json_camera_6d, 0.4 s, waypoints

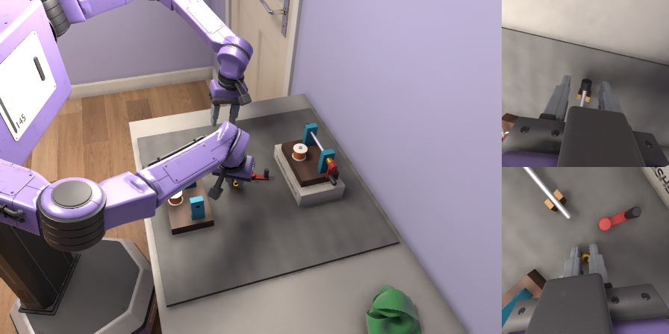R -37 37 1017, 5 41 91, 97 18 -13, 15. L -80 -135 1140, -20 71 67, 93 -7 35, 44. Base. Camera 790, 3 -69 -72
{"right": {"position": [-0.037, 0.037, 1.017], "rotation": [0.223, -0.893, 0.392, 0.974, 0.184, -0.134], "gripper": 0.015}, "left": {"position": [-0.080, -0.135, 1.140], "rotation": [-0.296, -0.697, 0.653, 0.935, -0.072, 0.348], "gripper": 0.044}, "base": [0.000, 0.000, 0.000]}

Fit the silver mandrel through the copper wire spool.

{"right": {"position": [-0.043, 0.036, 0.972], "rotation": [0.594, -0.774, 0.222, 0.805, 0.570, -0.166], "gripper": 0.008}, "left": {"position": [-0.083, -0.120, 1.158], "rotation": [-0.303, -0.695, 0.651, 0.933, -0.077, 0.352], "gripper": 0.044}, "base": [0.000, 0.000, 0.000]}
